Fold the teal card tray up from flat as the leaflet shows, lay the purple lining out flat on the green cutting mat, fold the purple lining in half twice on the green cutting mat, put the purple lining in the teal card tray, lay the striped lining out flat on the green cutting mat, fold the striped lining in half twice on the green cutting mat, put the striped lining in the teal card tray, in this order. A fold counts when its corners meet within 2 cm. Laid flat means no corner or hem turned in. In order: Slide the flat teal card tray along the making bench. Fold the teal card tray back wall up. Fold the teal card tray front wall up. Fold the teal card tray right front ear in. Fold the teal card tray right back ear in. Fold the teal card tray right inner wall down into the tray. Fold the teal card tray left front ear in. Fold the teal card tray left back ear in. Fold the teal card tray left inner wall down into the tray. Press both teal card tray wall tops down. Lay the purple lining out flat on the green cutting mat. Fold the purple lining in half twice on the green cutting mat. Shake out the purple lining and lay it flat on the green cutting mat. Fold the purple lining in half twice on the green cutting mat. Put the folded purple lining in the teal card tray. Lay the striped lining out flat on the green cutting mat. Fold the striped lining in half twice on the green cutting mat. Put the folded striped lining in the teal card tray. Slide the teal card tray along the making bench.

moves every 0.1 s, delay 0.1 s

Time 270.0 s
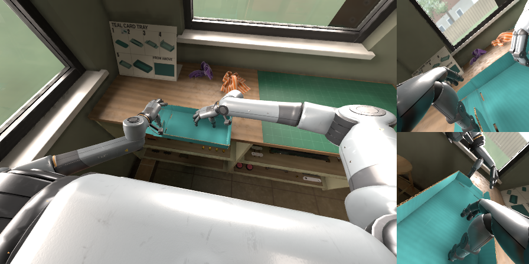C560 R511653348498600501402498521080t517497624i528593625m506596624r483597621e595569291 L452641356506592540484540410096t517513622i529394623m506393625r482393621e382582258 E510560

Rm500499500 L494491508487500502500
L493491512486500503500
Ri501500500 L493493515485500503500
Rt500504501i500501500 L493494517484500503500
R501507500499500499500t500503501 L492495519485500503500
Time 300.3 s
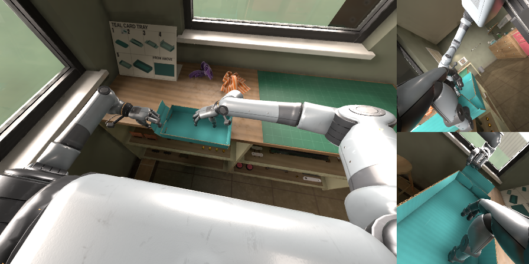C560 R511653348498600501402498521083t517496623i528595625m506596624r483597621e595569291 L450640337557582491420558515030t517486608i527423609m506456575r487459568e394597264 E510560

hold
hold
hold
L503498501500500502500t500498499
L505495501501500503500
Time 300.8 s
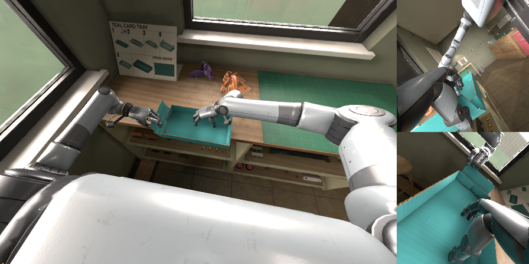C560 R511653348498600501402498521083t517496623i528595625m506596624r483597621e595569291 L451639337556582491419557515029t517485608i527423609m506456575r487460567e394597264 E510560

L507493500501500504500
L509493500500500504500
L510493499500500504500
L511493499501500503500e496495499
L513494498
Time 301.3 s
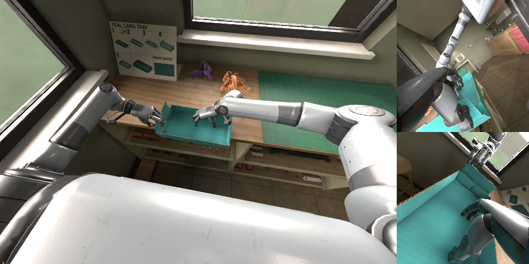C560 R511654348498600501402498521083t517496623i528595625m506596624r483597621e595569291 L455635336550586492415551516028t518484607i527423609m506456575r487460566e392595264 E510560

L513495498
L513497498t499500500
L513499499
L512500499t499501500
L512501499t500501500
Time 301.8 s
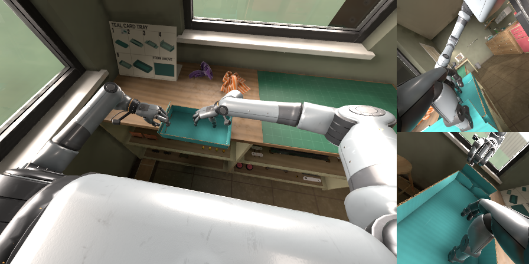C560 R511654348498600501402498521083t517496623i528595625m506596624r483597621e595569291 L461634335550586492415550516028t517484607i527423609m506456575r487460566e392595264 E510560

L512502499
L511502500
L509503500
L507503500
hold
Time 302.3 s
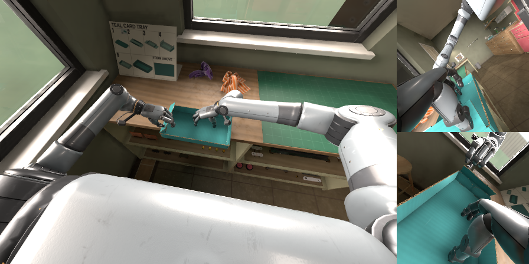C560 R511654348498600501402498521083t517496623i528595625m506596624r483597621e595569291 L466634334550586492415550516029t517485608i527423609m506456575r487460566e393597264 E510560

hold
hold
L497501502
L492500504
L488499506t500501500
L485499507499501500500
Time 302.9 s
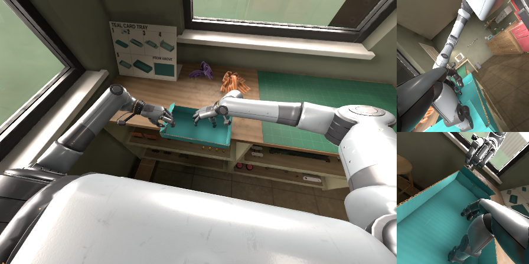C560 R511654348498600501402498521083t517496623i528595625m506596624r483597621e595569291 L465634335550586492415551516029t517484608i527423609m506456575r487460566e393596264 E510560

L483500509
L482501510
L481501510500500500500
L481500511e497494507
L481499513500500501500
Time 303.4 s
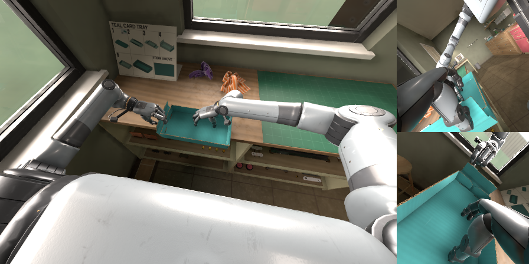C560 R511654348498600501402498521083t517496623i528595625m506596624r483597621e595569291 L456634339550586492415551517029t517485608i527423609m506456575r487460566e392595266 E510560

L482499514500500502500
L483498514500500503500
L483498515501500504500
L483498515501500504500
L483498515501500504500
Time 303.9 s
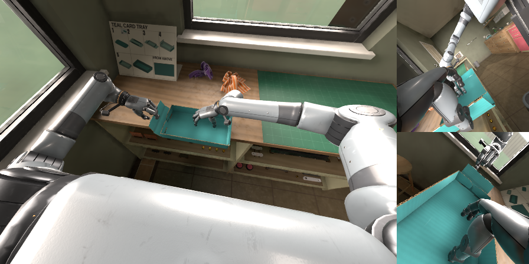C560 R511653348498600501402498521083t517496623i528595625m506596624r483597621e595569291 L445632346546588492413547517029t517485608i527423609m506456575r487460566e392591272 E510560

L483498515501500505500
L484498515501500505500
L486499513500500505500
L487500511500500504500
L489500509501500503500
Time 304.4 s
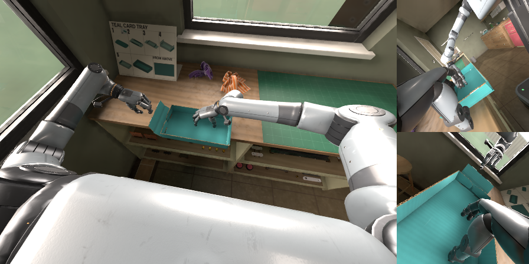C560 R511653348498600501402498521083t517496623i528595625m506596624r483597621e595569291 L437631353539592494410540518029t517485608i527423609m506456575r487460566e392589277 E510560

L492500508501500503500
L496500505
hold
hold
hold
Lt500501503i500497505m500500504r500500501
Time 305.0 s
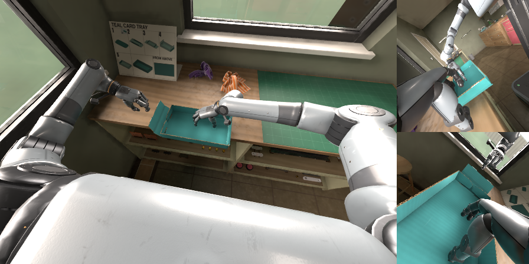C560 R511653348498600501402498521083t517496623i528595625m506596624r483597621e595569291 L433631355536593494409536518029t517485608i527423609m506456575r487460566e393587280 E510560

Lt500508511i501488513m500497520r500502513
Lt500518514i502478514m500475541r500489538
Lt500525510i502477508m500451542r497454553
Lm500442527r495436540
Lr495445516
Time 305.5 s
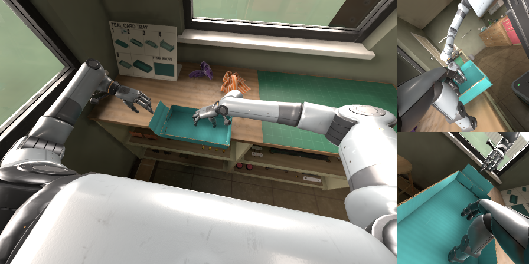C560 R511653348498600501402498521083t517496623i528595625m506596624r483597621e595569291 L433631355536593495409536518080t517506623i529397624m506423621r486437616e393587280 E510560

Li500498500m500481501r498476501
Lt500502500m500493500r499489498
hold
Lm500499500
L500501501t500497501i499507502m500503500r500501499
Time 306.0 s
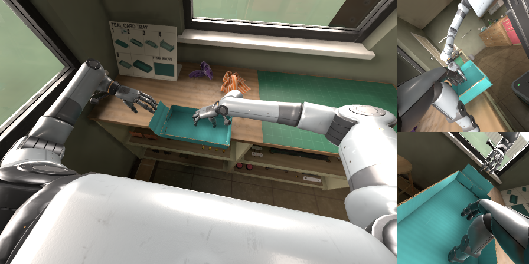C560 R511653348498600501402498521083t517496623i528595625m506596624r483597621e595569291 L433631355536593495409536518096t517513622i529394623m506393625r482394621e393587280 E510560

L499504502t500492502i499513502m500508500r501508500
L499507502500500501500t500487502i499515501m500511500r501511500
L500509502t500488501i499511500m500511500r501512500
L500510502500500501500t500488500i499509499m500511500r501511500
L501511501t500490500i499510500m500512500r501511500
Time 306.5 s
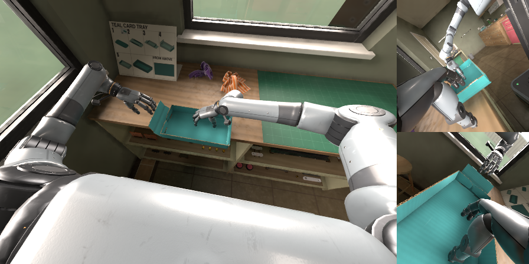C560 R511653348498600501402498521083t517496623i528595625m506596624r483597621e595569291 L433634356535594495408535518075t517500624i527410625m506405625r483406621e393588280 E510560

L501512501t500489500i499511500m500512500r501512500
L501513501t500489500i499510500m500512500r501512500
L501512501t500490500i500505500m500505500r501510500
L501511501t500498500i500502500m500505500r500505500
L502509501t500498500m500503500r500503500
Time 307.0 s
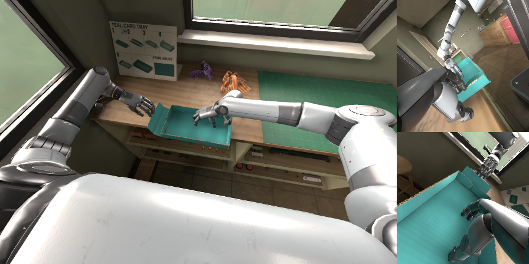C560 R511653348498600501402498521083t517496623i528595625m506596624r483597621e595569291 L433640356535594495408535518043t517484624i526426624m506422624r485424621e395590281 E510560

L507506500t500501499i500499500m500500501
L512502499t500495499i500501500m500501500
L515498498t500490499i500503500m500502500e497499497
L517494498t500489499i500504500
L516492498t500501500i500497500m500500501
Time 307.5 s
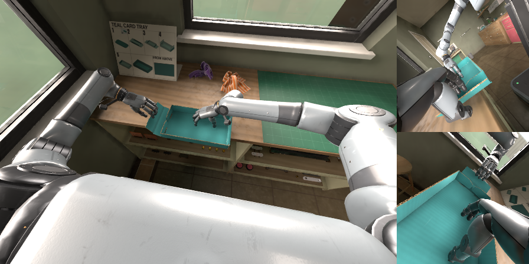C560 R511653348498600501402498521083t517496623i528595625m506596624r483597621e595569291 L437640355535594495408535518034t517478623i526430624m506426624r485425621e395590280 E510560

L515493498m500499500
L516495498t500506501
L518497498
L518498498
L517499497
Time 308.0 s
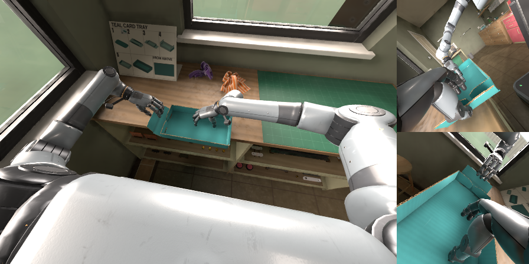C560 R511653348498600501402498521083t517496623i528595625m506596624r483597621e595569291 L447636353534594495408535518040t517482624i526426624m506425624r485425621e394591278 E510560

L517501497
L517503497
L515505498
L513506499
L511507499
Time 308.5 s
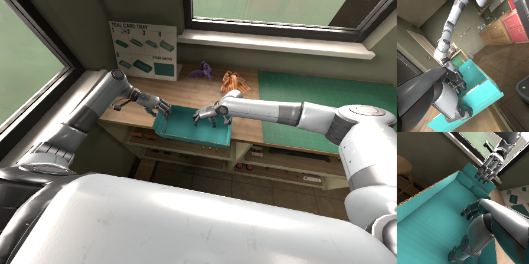C560 R511653348498600501402498521083t517496623i528595625m506596624r483597621e595569291 L455637351534594495408535518040t517482624i526426624m506425624r485425621e396593278 E510560

L509507500t500498499
L507508500
L506509500500500501500
L504508500500500503500t500498500
L503506501501500504500
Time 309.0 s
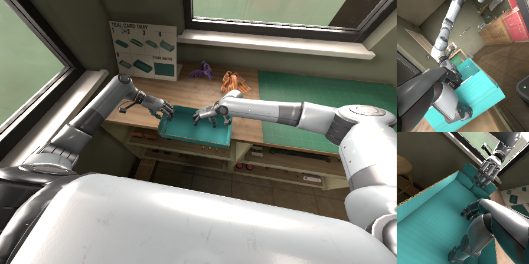C560 R511653348498600501402498521083t517496623i528595625m506596624r483597621e595569291 L459641351533594495408534518040t517482623i526426624m506425624r485425621e397595278 E510560

L502504501501500503500
hold
hold
L499497501t500497500
L498493501499500499500
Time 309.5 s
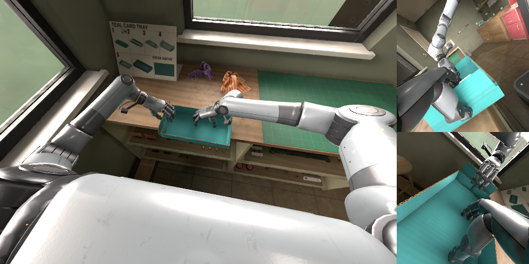C560 R511653348498600501402498521083t517496623i528595625m506596624r483597621e595569291 L459641350530595496407530519041t517483623i526426624m506425624r485425621e397594278 E510560

L496489502499500497500t500496500
L495487503499500496500
L492486503499500496500
L491485503499500495500
L488486504499500495500t500498500
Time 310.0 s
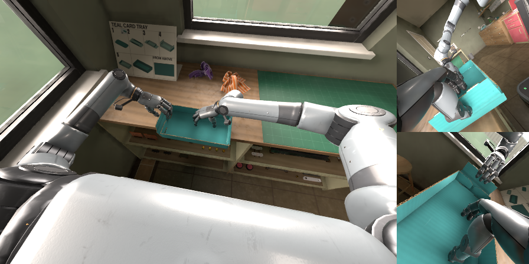C560 R511653348498600501402498521083t517496623i528595625m506596624r483597621e595569291 L456634351537593495409537518038t517480623i526426624m506425624r485425621e396593277 E510560

L486488504499500495500
L483492505499500495500
L481497505498500496500t501500500
L480500505498500496500t500502500e499495504
L480502505499500496500
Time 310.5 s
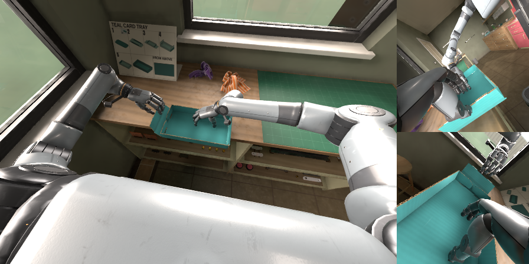C560 R511653348498600501402498521083t517496623i528595625m506596624r483597621e595569291 L446630353545589493412545517037t517479623i526426624m506425624r485425621e395591278 E510560

L480504505499500496500
L481506505499500496500t500501500
L483507505499500496500
L485507504499500497500
L488506503499500498500
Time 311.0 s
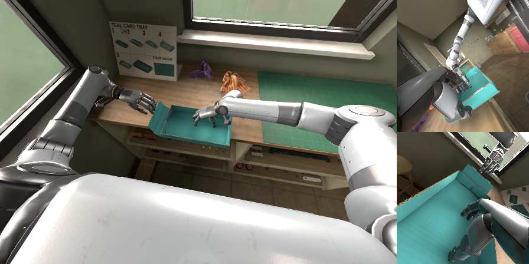C560 R511654348498600501402498521083t517496623i528595625m506596624r483597621e595569291 L437633355551585492416552517039t517481623i526426624m506425624r485425621e396591281 E510560

L491504503499500498500
L495502503
hold
hold
hold
L498505501
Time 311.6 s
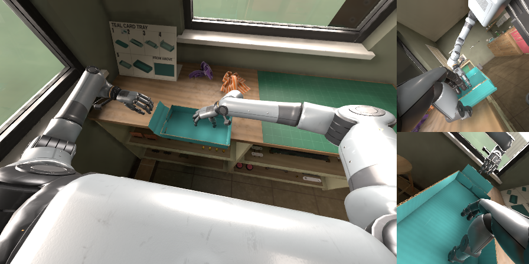C560 R511654348498600501402498521083t517496623i528595625m506596624r483597621e595569291 L434634356553584491417554516039t517481623i526426624m506425624r485425621e397591282 E510560

L496510502
L497515502
L498517502
L500517501
L503515501
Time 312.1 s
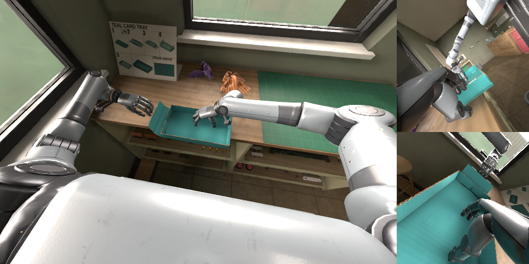C560 R511654348498600501402498521083t517496623i528595625m506596624r483597621e595569291 L433639356553584491417554516039t517481623i526426624m506425624r485425621e399592284 E510560

L507510500
L512505499
L516501498
L517497498
L518494498
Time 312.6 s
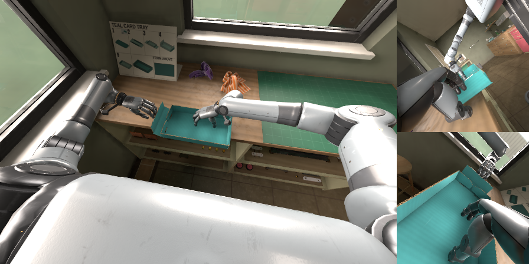C560 R511654348498600501402498521083t517496623i528595625m506596624r483597621e595569291 L438642355553584491417554516039t517481623i526426624m506425624r485425621e400595283 E510560

L520494497e495501493
L521495497
L520497497
L520499497
L519501497
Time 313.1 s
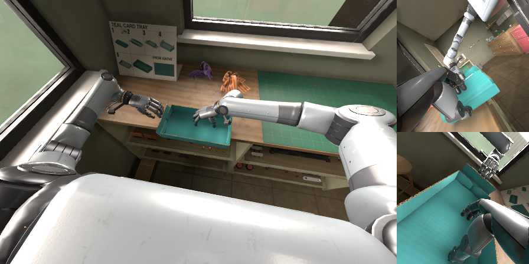C560 R511653348498600501402498521083t517496623i528595625m506596624r483597621e595569291 L447639353553584491417554516039t517481623i526426624m506425624r485425621e399595280 E510560

L517502497500500501500i500499501
L515504498501500502500i500498501
L514505498501500503500
L512505499501500504500
L510506499501500507500
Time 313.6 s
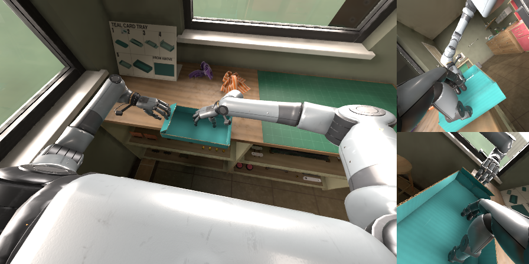C560 R511653348498600501402498521083t517496623i528595625m506596624r483597621e595569291 L456640351550586492416551517038t517481623i526427625m506425624r485425621e400597278 E510560

L509507500502500510500i500496500
L507506500502500512500
L506505500502500511500
L503504501502500507500i500501500
Lm500498501
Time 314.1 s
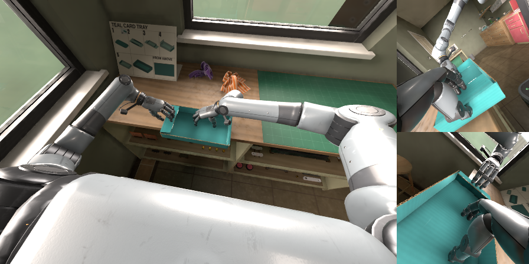C560 R511653348498600501402498521083t517496623i528595625m506596624r483597621e595569291 L460642351534594495408534519039t517481623i526423625m506427624r485425621e398596278 E510560

L500502501m500498501
hold
Lm500497502
hold
L500502501499500501500
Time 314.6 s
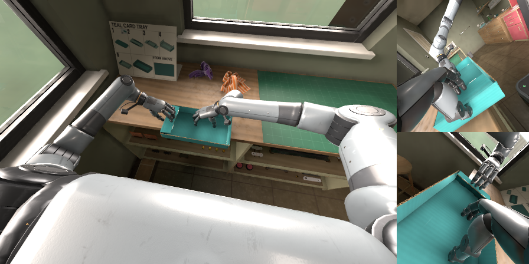C560 R511653348498600501402498521083t517496623i528595625m506596624r483597621e595569291 L460642351533594496408533519039t517481623i526425625m506425625r485425621e398596278 E510560

L501503501500500505500
L503504501502500509500
L503505501502500510500
L501505501502500510500
L500506501501500509500
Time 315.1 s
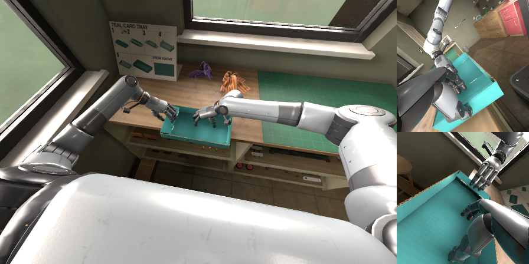C560 R511653348498600501402498521083t516496623i528595625m506596624r483597621e595569291 L460644351522598498404522519040t517481623i526425625m506425625r485425621e397594278 E510560

L500506501501500507500
L500505501500500504500
R502509499 L499504501500500502500
Lm500499500
Lm500501500
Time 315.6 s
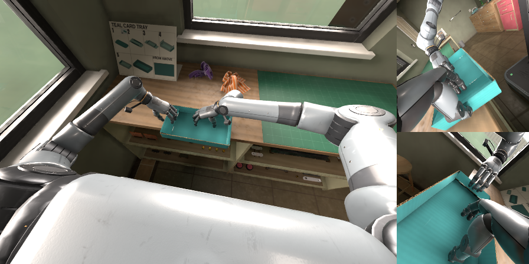C560 R511653349498600501402498521083t517496623i528595625m506596624r483597621e595569291 L460645351514599500403513519040t517481623i526425625m506424625r485425621e397593279 E510560

Lt500497500i500503500m500504500r500503500
L501505501500500503500t500495500i500505500m500505500r500505500
L501507501501500506500m500506500e499496504
L500508501501500508500i500501500m500502500r500505500
L499508502501500508500t500495499i500502499m500501499
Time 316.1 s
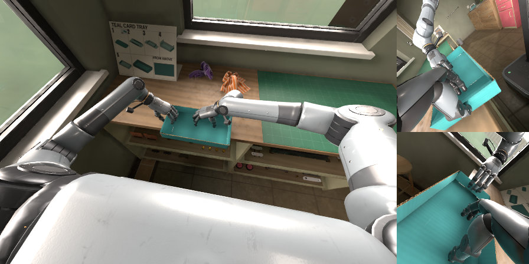C560 R511653349498600501402498521083t517496623i528595625m506596624r483597621e595569291 L460646351507600501402506520032t517477624i526429625m506428625r485430621e396592280 E510560

L498509502501500507500
L498509501501500507500
L498509501501500508500i500501500
L498509502501500508500r500501500
L498509502501500507500t501498500i500502501m500502501
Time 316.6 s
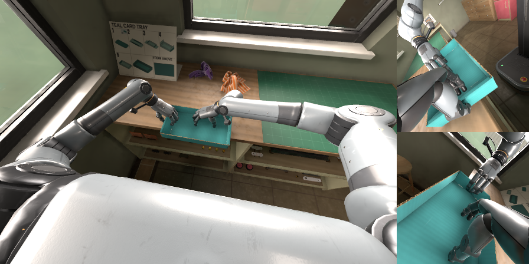C560 R511653349498600501402498521083t517496623i528595625m506596624r483597621e595569291 L460649351495600503402495520028t517474623i526431624m506428624r486432621e396592281 E510560

L498508502501500507500t500498500i500502500m500502500
L499506502t500497500m500502500r500501500
Lt500497500i500503500m500502500r500501500
L498503501
Lm500502500r500501500
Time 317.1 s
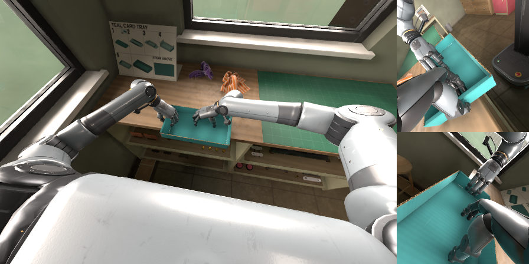C560 R511653349498600501402498521083t517496623i528595625m506596624r483597621e595569291 L459650351488599505403487520024t517472623i525432624m506431624r486433621e397591282 E510560

Lt500499500m500501500
Lt501500500i500501500
Lt500499500r500501500
L499504502t501495499i500503500m500501500
L499506501t500493498i500504499m500503499
L498505501r500501500
Lt501493498i500504499r500502500
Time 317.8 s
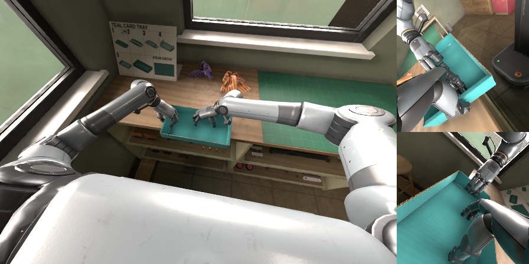C560 R511653349498600501402498521083t517496623i528595625m506596624r483597621e595569291 L460651351488599505403487519022t517471623i525434624m506432624r486434621e397592282 E510560

Lt501492498i500505499
L497503501t501491498m500503500
Lt501490498i500506499r500502499
L496503502499499501500t501489497r500503499
Lt501488497i499507499m500504499
L495503502t502487496i499508498
hold
